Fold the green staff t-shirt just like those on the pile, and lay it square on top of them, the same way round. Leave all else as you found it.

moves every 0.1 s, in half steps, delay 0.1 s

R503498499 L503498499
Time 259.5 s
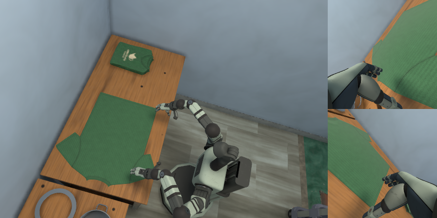C561 R559868436500600499406500535080t513490603i518589604m503590605r489590602e625807378 L520886333500600501594500465081t513510603i518411604m503411605r489410602e572821264

R503494499 L503494499
R502484501e498486503 L503484499e499486502
R502468501e496468502 L502468501e498468503
R503454499e498456503 L502454501e498456503
R504446500e501454503 L503446499e501454503
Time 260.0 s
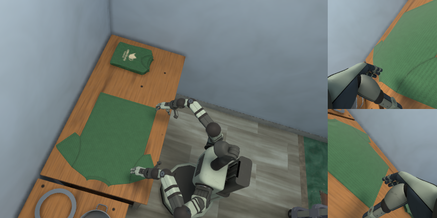C561 R558863436500600499406500535080t513490603i518589604m503590605r489590602e625803378 L520881333500600501594500465081t513510603i518411604m503411605r489410602e572817264

R504448500e501456503 L503446499e502456501
R502454501e498458503 L502452501e499458502
R500458500e496460502 L502458501e496460502
R502458501e496460502 L502458501e499458502
R503458499e497460501 L503458499e499458502
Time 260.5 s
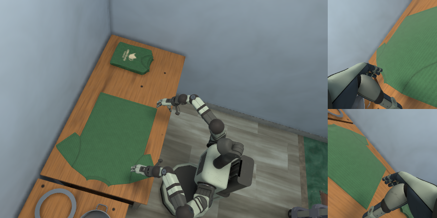C561 R558851436500600499406500535080t513490603i518589604m503590605r489590602e626792378 L520869333500600501594500465081t513510603i518411604m503411605r489410602e573806264

R503458499e497460501 L503458499e497460501
R503458499e498458503 L503458499e497460501
R503466499e495460501 L503466499e495462501
R502480501e492470502 L502480501e493472503
hold
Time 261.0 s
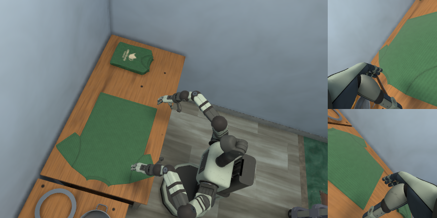C561 R559841436500600499406500535080t513490603i518589604m503590605r489590602e625781378 L520859333500600501594500465081t513510603i518411604m503411605r489410602e573795264

hold
hold
hold
hold
R504498500e506496506
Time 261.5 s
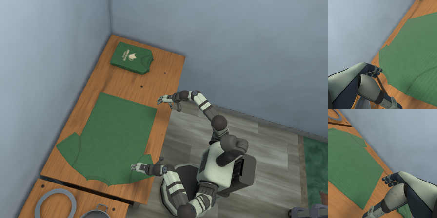C561 R558841436500600499406500535080t513490603i518589604m503590605r489590602e625779378 L520859333500600501594500465081t513510603i518411604m503411605r489410602e572793264

Re518490513 L503498499
Re527486521
R503500499e527488521
Re515494514
hold
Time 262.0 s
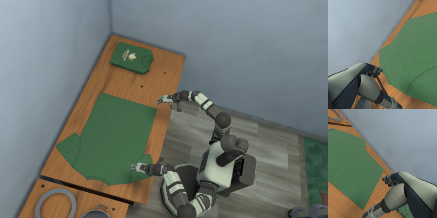C561 R559841436500600499406500535080t513490603i518589604m503590605r489590602e630777382 L520859333500600501594500465081t513510603i518411604m503411605r489410602e572793264

hold
B500499500
B503492503
B507478507
B512463512
R504504516 B516452516
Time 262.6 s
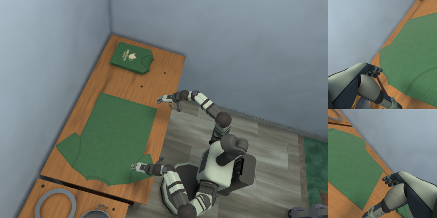C561 R558840437500600500406500534080t513490603i518589604m503590605r489590602e630776386 L520859334500600502594501466081t513510603i518411604m503411605r489410602e573793268

B518447517
B518447517
B516453515
B512465512
B506480507
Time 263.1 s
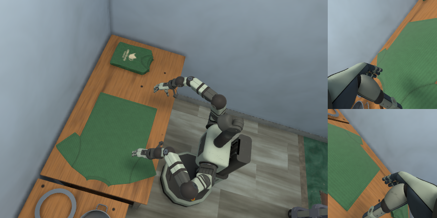C561 R552841462500600499404500528080t513490603i518589604m503590605r489590602e628776412 L521859357500600500596500471081t513510603i518411604m503411605r489410602e577793291

hold
hold
hold
hold
hold
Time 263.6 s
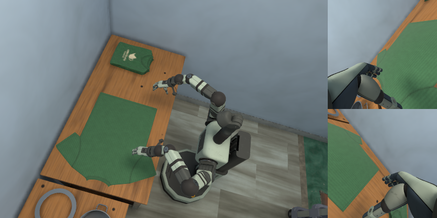C561 R551840464500600500404500527080t513490603i518589604m503590605r489590602e627776417 L521859358500600501596501473081t513510603i518411604m503411605r489410602e578793295

hold
hold
hold
hold
hold
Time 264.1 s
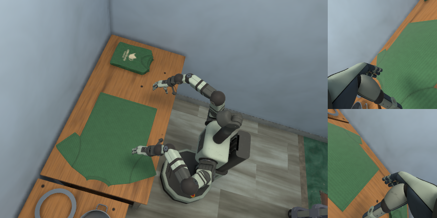C561 R551841465500600499404500527080t513490603i518589604m503590605r489590602e627776417 L521859359500600501596500472081t513510603i518411604m503411605r489410602e578793295

R501508503504506500500t500501500i500499500m500499500r500499500 L509512496t500499500i500501500m500501500r500502500
R498516503511512502500t500504501i500496501m500495500r500495500 L517526491t500496501i500504501m500505500r500505500
R497520501515516502500t500508501i500492501m500492500r500492500e486512464 L521536484t500492501i500508501m500508500r500508500
R498516499512514503500t500510501i500490501m500490500r500490500e489510472 L522536483t500490501i500510501m500510500r500509500
R500508500506508501500t500511500i500490500m500489500r500490500e492506486 L516524489t500489500i500510500m500511500r500510500
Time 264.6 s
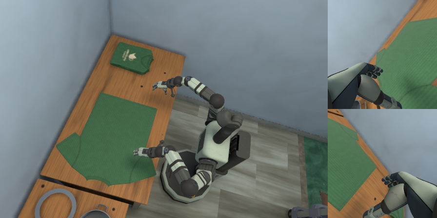C561 R550844466499600506406498534078t513494604i518584605m503585605r490585602e626778412 L523863357500600501596500473078t513506604i518416605m503415605r490415602e578795293

Rt500511500i500490500m500489500r500490500 Lt500489500i500510500m500511500r500511500
Rt500501500i500501500m500499500r500494500 Lt500497500i500501500m500501500r500506500
Rt500512500i500493500m500496500r500494500 Lt501482499i500510500m500506500r500506500
Rt500502500i500499500m500498500r500499500 Lt500497500i500502500m500503500r500501500
Rt500503500i500497500m500495500r500497500 Lt500499500i500503500m500505500r500503500
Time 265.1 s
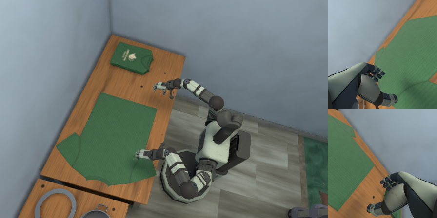C561 R550845466499600508407496537055t513506605i518574606m503574605r490572602e625779410 L525867356500600501596500473052t513491605i518428606m503426605r490428602e578796291

R504498500t500502500i500499500m500499500 L504498500
R506498501t501518497i500490499m500495499 L504496500i500501500
Rt500499500i500500499m500499500
Rt500498500i500499500m500499500
Rt499491500i500503500
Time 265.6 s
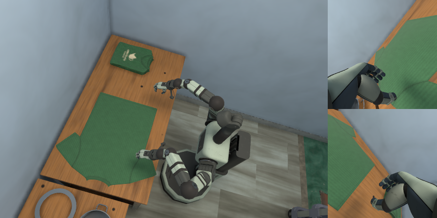C561 R550845466499600508407496537035t513519604i518566605m503568605r490569602e625778410 L525866356500600501596500473047t513490605i518431606m504431605r490431602e578796291

Rt500496500
R500502507503502499500 L505506499
R497508521508502498500e493500512 L512516495
R493514535515504498500e488500521 L517526491
R491518543518504497500e482502522 L519532488
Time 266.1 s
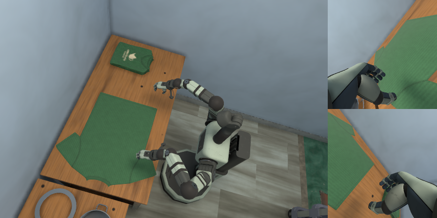C561 R550845468500599511408496538046t513510604i518569605m503569605r490569602e624779411 L526868355500600501596500473047t513490605i518431606m504431605r490431602e578796291

R489520549521504496500e471508518 L523536486
R486522555523504497500e467512520 L525540485
R486522559525506496500e463514522 L525544485
R488524560525506496500e461516526 L525544485498500499500
R486524559525506496500e460520525 L526544483
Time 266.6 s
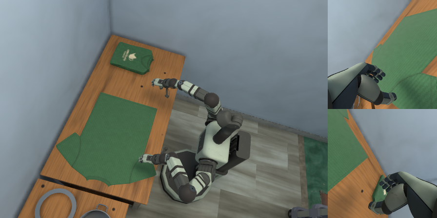C561 R546851482504595530409491541046t513510604i518569605m503569605r490569602e618780416 L531878351500600501596500473047t513490605i518431606m504431605r490431602e576800287

R486526559525506496500e459522529 L526544483
R487524557525506496500e459524529 L525542485
R487522553523504497500 L523538486
R489518547520504498500 L522534487
R493514540518504497500 L518528490
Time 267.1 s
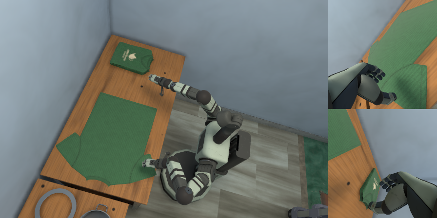C561 R542857498509587549411485543046t513510604i518569605m503569605r490569602e608786423 L537890347500600500596500473047t513490605i518431606m504431605r490431602e573804285

R495510527513502498500e476518513 L514520492
R499504513e490508513
Re496502507 L504500500
R503498499500500500500
R503500499
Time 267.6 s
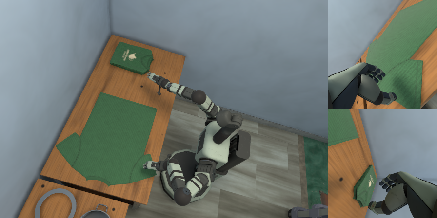C561 R540859504511582557411482543046t513510604i518569605m503569605r490569602e603789425 L539895345500600500596500473047t513490605i518431606m504431605r490431602e572807285

R503508495497500501500t500501500r500498500 L503502499t500497500i500503500m500503500r500502500
R506524485493498500500t500509499i500495500m500498500 L503508499t500491499i500505499
R509538477487496502500t500502500i500498500m500499500r500499500 L503514499t500499500i500501500m500501500r500501500
R510546471485494502500t500505500i500497500m500498500r500499500 L504518498t499500500i500499500m500501500r500501500
R511552469483494501500t500498500i500501500 L505520499i500499500
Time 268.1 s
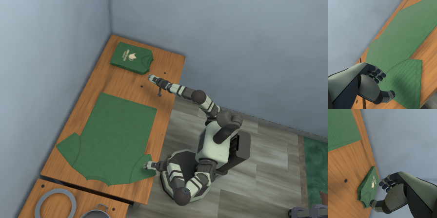C561 R541864501510584553411484542039t513515604i518566605m503568605r490567602e603789426 L540896345500600500596500473038t513485604i518435605m504434605r490433602e571807285

R513560463481492500500t500498500 L507522497t500501500
R512566461478492501500 L505524499
R513570459477492503500 L505526499
R512570456477492503500 L505526499
R514572457477492503500i500499500 L507526497
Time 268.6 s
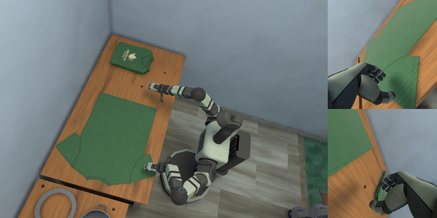C561 R543881491506592538408490538041t513513604i518567605m503566605r490567602e603790431 L540903345500600500596500473041t513488605i518434605m504434605r490433602e568811286

R514572457476492502500 L507526497
R514572457476492502500 L507526497
R513570459478492501500 L505526499
R512566461480492502500 L504524498
R511562462480494502500 L504522498
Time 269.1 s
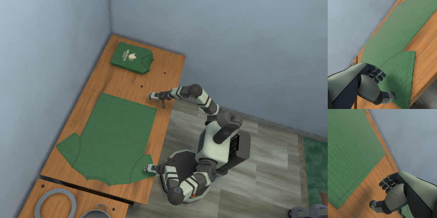C561 R546900478502598518406496533041t513513604i518566605m503566605r490567602e599795440 L541910344500600500596500473041t513488605i518434605m504434605r490433602e565816286

R512558465480494502500 L505520499
R509552468483494501500 L505518499e492524498
R509544473486494501500 L504516498
R507530481490496501500 L504512498
hold
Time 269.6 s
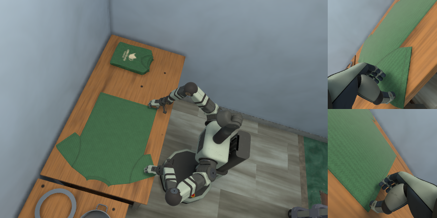C561 R548915469501600502404500528041t513513604i518566605m503566605r490567602e595803449 L542916343500600500596500473041t513488605i518434605m504434605r490433602e563821286

hold
R502498501 L502498501
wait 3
L502498501
R502500501
hold
hold
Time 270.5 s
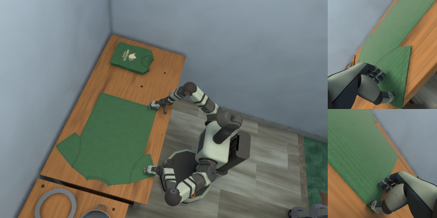C561 R548917468500600500404500527041t513513604i518566605m503566605r490567602e595804450 L542916343500600500596500473041t513488605i518434605m504434605r490433602e562822286

hold
R501502498 L502502501
R499508497 L502508501
R498512496 L503514499
R498514496 L501514498
R498512496 L501512498
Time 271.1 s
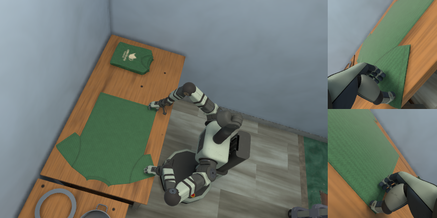C561 R547919468500600500404500527041t513513604i518566605m503566605r490567602e594805450 L542919343500600500596500473041t513488605i518434605m504434605r490433602e562823286

R500508500 L503508499
R502506501 L504506500
R502506501 L502504501
R503506499 L502504501
R503506499 L502504501
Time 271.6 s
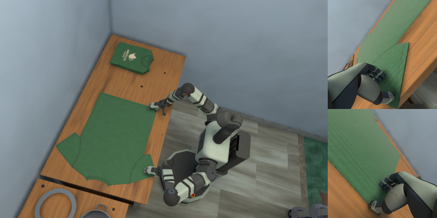C561 R547921467500600500404500527040t513513604i518566605m503566605r490567602e592808450 L542921343500600500596500473041t513488605i518434605m504434605r490433602e561825286

R503506499i500501500 L503506499
hold
R503506499498500499500 Lm500499500
hold
Ri500501501
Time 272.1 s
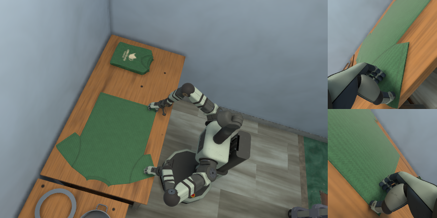C561 R547921467499600500404499527040t513513604i517566605m503566605r490567602e592808450 L542921343500600500596501473041t513488605i518434605m503434605r490433602e561826286

Rm500500501
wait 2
Rt500502500i500498500m500498500r500498500 Lt500498500i500501501m500501501r500502500
R502506501t500505500i500494500m500495500r500495500 L499504502t500495500i500505500m500504500r500505500
R499506502m500495500r500495500 L497504501m500505500r500505500
R499506502t500504500i500494500m500495500r500495500 L497506501t500495500i500506500m500505500r500505500
R500506500t500504500i500494500m500495500r500495500 L497504501t500495500i500505500m500504500r500505500
R500506500i500494500m500495500r500495500 L497504501i500505500m500505500r500505500
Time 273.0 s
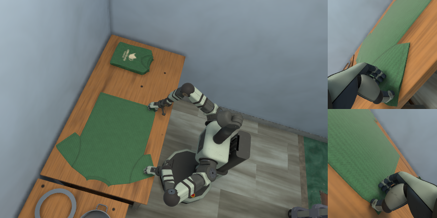C561 R546921468499600500404499527031t513517604i517561606m503561605r490561602e592808451 L541921343500600500596501473034t513485605i517438605m503439605r490439602e561826286

R499506502t500504500i500494500m500495500r500495500 L497504501t500495500i500506500m500505500r500505500
R499506502t500504500i500493500m500495500r500495500 L497504501t500495500i500505500m500504500r500505500
R500506500t500504500i500493500m500495500r500495500 L497504501t500495500i500506500m500505500r500505500
R502508501t500504500i500493499m500495500r500495500 L499504502t500494500i500506500m500504500r500505500
R502508501t500504500i500492499m500495500r500494500 L497504501t500494500i500506500m500504501r500505500
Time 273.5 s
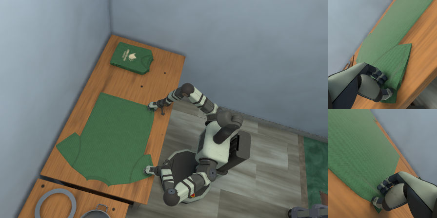C561 R544921468499600500404499527018t513522604i517553606m503554605r490554602e592809451 L539921344500600500596500473022t512479605i517445606m503445605r490446602e561826286

R499506502t500504500i500493499m500495500r500494500 L497506501t500494499i500506499m500505500r500505500
R499506502t500505500i500494500m500495500r500494500 L497504501t500493500i500507500m500505500r500505500
Rt500505500i500494500m500495500r500494500 Li500506500m500505500r500505500
Rt500505500i500494499m500495500r500494500 Lt501495500i500506500m500505500r500506500
Rt499506500i500494498m500494500r500494499 Lt500493500i500507499m500505500r500506500
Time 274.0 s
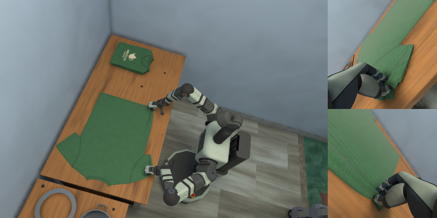C561 R543921468499600500404499527005t513527605i517544606m503546605r490545603e592809451 L538921344500600500596500473006t512471605i517453606m503452605r490454602e561825286

Rt499507500m500494500r500495499 Lt500493500i500507498m500506500r500506500
Rt499503499m500494499 L503506499m500506499
R504508500t501519493i499490496m501494497 L503506499t500496499i500504499m500505499
Rt504535483i498481491m501490494 Lt502477491i498512495m501506496
Rt506544472i497475485m502487492 Lt505462481i497520490m501510494
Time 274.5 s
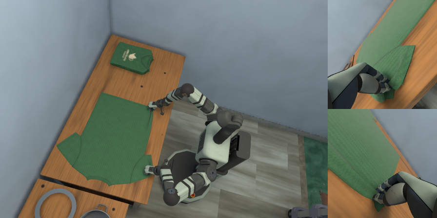C561 R543921468499600500404499527000t513529605i518542605m503541606r490538602e592809450 L538921344500600500596500473000t512470606i518457606m503457606r490461603e561825286

R504506500 L504504498t507453470i497526485m501514492
hold
L503504499
hold
Rt506542473i497475485
Lt507454470
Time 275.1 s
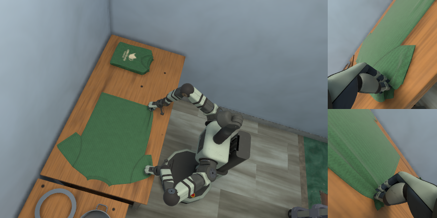C561 R543921468500600500404500527000t513531605i518541605m503540605r490538602e592809450 L538921344500600500596500473000t513468606i518457606m504458606r490462603e561825286

R504504500 L503502499
R504500500 L504494500
R502496501499500497500 L504482500
R502490501 L502472501
R501484503499500497500 L498466503
R499482502 L495462504
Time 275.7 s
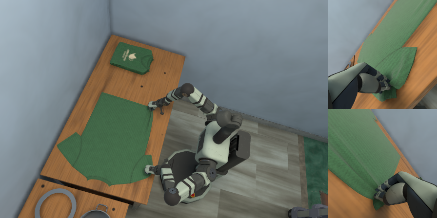C561 R543920468501600499404501527000t513532605i518542605m503540605r490538602e592808450 L538917344500600500596500473000t513467606i518457606m504458606r490462603e562823286

R495482501499500497500 L492458505
R493482503 L487456506
R491482504499500497500 L484456507
R488482505 L479458508
R486484503499502497500 L476458509
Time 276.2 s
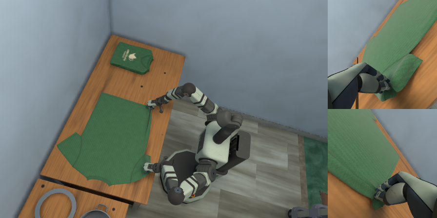C561 R541915469504600499404504527000t513532605i518542605m503540605r490538602e594805449 L535906346500600500596500473000t513467606i518457606m504458606r490462603e565815286

R485484505499502497500 L473460510
R485486505499500497500 L472462511
R485488505499500497500 L471464510e503490507
R484490504499500497500 L471468510e500496504
R483492506499500497500 L471472510
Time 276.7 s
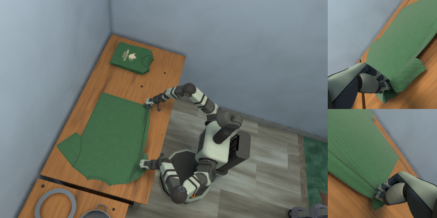C561 R537912470507600498404507528000t513532605i518542605m503540605r490538602e594804448 L527896348500600500596500473000t513467606i518457606m504458606r490462603e568810287

R485494505 L472476509
R488496505498500499500 L473480510
R491496504 L479484508499500502500
R496498502 L488490505
R499498502500500500500
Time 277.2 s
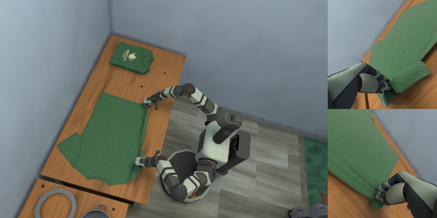C561 R533911471508600497404509527000t513532605i518542605m503540605r490538602e593806448 L520891351500600500596500473000t513467606i518457606m504458606r490462603e568808289

hold
R503498499
hold
hold
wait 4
R499498502498500492500 L499500502498500492500
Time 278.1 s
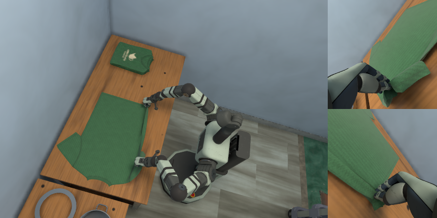C561 R533911471508600497404509527000t513532605i518542605m503540605r490538602e593806448 L519891351500600500596500473000t513467606i518457606m504458606r490462603e568808290

R495498501495500481500 L495500501497500486500
R492498502492500474500 L491500504495500481500
R491498504492500470500 L491500504493500477500
R491498504490500466500 L489500503492500474500
R491498504489500463500 L488500505493500473500
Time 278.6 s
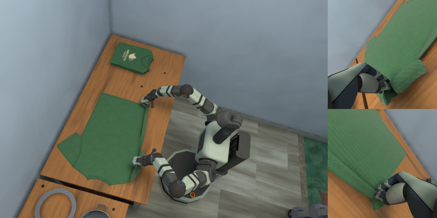C561 R531910472529595492408530526000t513532605i518542605m503540605r490538602e591809448 L518891351516599495595484473000t513467606i518457606m504458606r490462603e566807294

R489498503489500463500 L488500505493500473500
R489498503489500463500 L488500505492500474500
R491500504491500464500 L489500503492500474500
R493500503492500467500 L489500503494500475500
R495498501493500473500i496473484 L492500502493498480500
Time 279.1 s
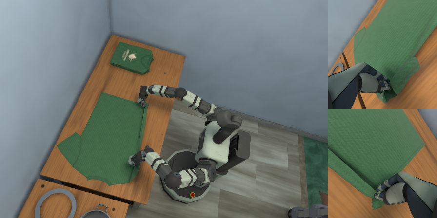C561 R529910473558580484423560522000t513533605i518543606m503540605r490538602e585824451 L515892352539591489588459475000t513467606i518457606m504458606r490462603e561807305

R496498500494500478500 L495500501494498483500
R501498498495500488500 L497500501
Rm502488493
hold
R507496497500500500500
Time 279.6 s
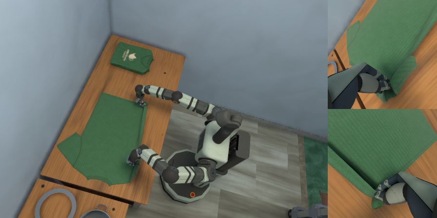C561 R528909473568571481432571519000t513533605i518543606m503540605r490538602e582840453 L513892353548586487583450477000t513467606i519457606m504458606r490462603e559809312

L503498499
hold
hold
hold
hold
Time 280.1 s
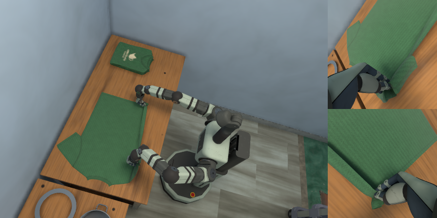C561 R528909473568571481432571519000t514533605i519543606m503540605r490538602e582840453 L514892352548587487583450477000t513467606i519457606m504458606r490462603e559809312

R508496498 L504498498
hold
hold
hold
hold
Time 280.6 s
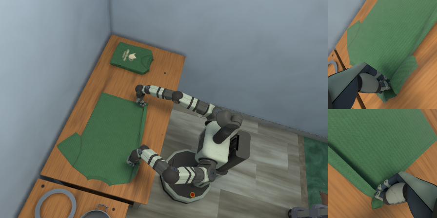C561 R528909473568571481432571519000t514533605i519543606m503540605r490538602e582839453 L514892352548587487583450477000t513467606i519457606m504458606r490462603e559809312

hold
R508498498 B501500500
R511498497 B503500500
R512498495 B504500500
R514500497 B505500500
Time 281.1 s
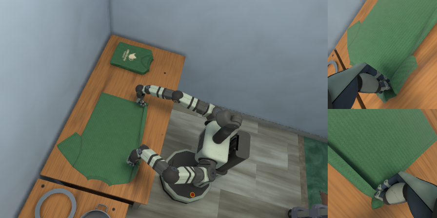C561 R529909473568571481432571519000t514533605i519543606m503540605r490538602e582838453 L513892352548587487583450477000t513467606i519457606m504458606r490462603e558809312

R516498496 B507500500
R519496495 B509500500
R522498494 B509500500
R525500494 B510500500
R526498492 B512500500
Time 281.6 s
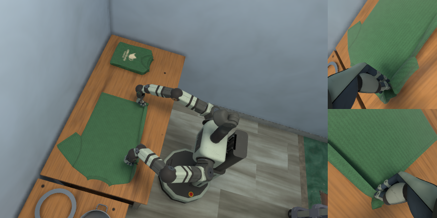C561 R529909473568571481432571519000t514533605i519543606m503540605r490538602e579831454 L509892354548587487583450477000t513467606i519457606m504458606r490462603e555809313

R528496491 B513500500
R528498491 B514500500
R530498492 B514500500
R530498492 B515500500
R533498492 B516500500
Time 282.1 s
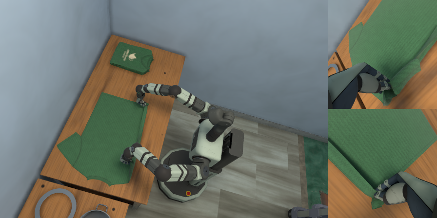C561 R529909473568571481432571519000t514533605i519543606m503540605r490538602e575822454 L502892355548587487583450477000t513467606i519457606m504458606r490462603e548809315

R536498491 B517500501
R536498491 B517500501
R534498490 B517500500
R534498490 B517500500
R537498489 B517500500
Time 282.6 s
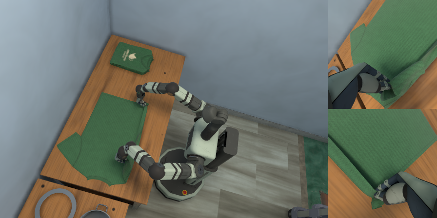C561 R529909472568571481432571519000t514533605i519543606m503540605r490538602e569814454 L494892358548587487583450477000t513467606i519457606m504458606r490462603e540809317

R537498489 B517500500
R536498491 B517500500
R533498492 B517500500
R533498492 B517500500
R533500492 B516500500
